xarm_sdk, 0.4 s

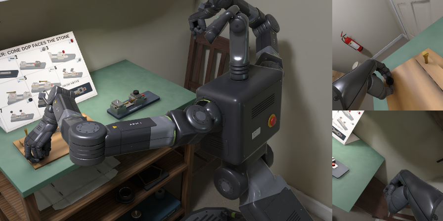R 431 -233 254, 0 -1 -100, 100 0 0, 0, tips 22 44 80, 18 48 125, 6 44 75, -10 40 66, -22 38 59. L 461 543 23, 0 0 -100, 0 -100 0, 26, tips 15 -26 124, 24 -67 125, 6 -66 125, -10 -40 66, -22 -39 60. Camera -457 897 810, 57 -61 -55, -72 -69 2
right.set_servo_cartesian([431.5, -233.3, 254.0, 180.0, 0.4, 90.0])
right.set_gripper_position(0)
right.move_thumb(21.6, 44.0, 80.3)
right.move_index(17.7, 47.8, 124.6)
right.move_middle(6.2, 43.8, 74.6)
right.move_ring(-10.2, 39.9, 66.0)
right.move_little(-22.4, 38.3, 59.3)
left.set_servo_cartesian([460.7, 543.4, 23.4, -179.9, -0.1, 0.1])
left.set_gripper_position(227)
left.move_thumb(15.3, -25.8, 124.2)
left.move_index(23.7, -67.2, 125.1)
left.move_middle(6.4, -65.7, 125.2)
left.move_ring(-9.9, -40.4, 66.3)
left.move_little(-21.5, -39.2, 59.9)

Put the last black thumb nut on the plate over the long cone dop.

right.set_servo_cartesian([431.5, -233.3, 254.0, 180.0, 0.3, 90.0])
right.move_thumb(21.4, 44.1, 80.7)
right.move_index(17.2, 48.4, 124.4)
right.move_middle(6.4, 43.3, 75.0)
right.move_ring(-10.2, 39.9, 66.7)
right.move_little(-22.4, 38.4, 59.2)
left.set_servo_cartesian([460.5, 543.4, 23.5, -179.9, 0.0, 0.1])
left.set_gripper_position(161)
left.move_thumb(15.4, -26.3, 124.2)
left.move_index(23.8, -60.8, 125.1)
left.move_middle(6.4, -60.8, 125.4)
left.move_ring(-10.0, -40.6, 65.6)
left.move_little(-21.1, -39.2, 59.3)
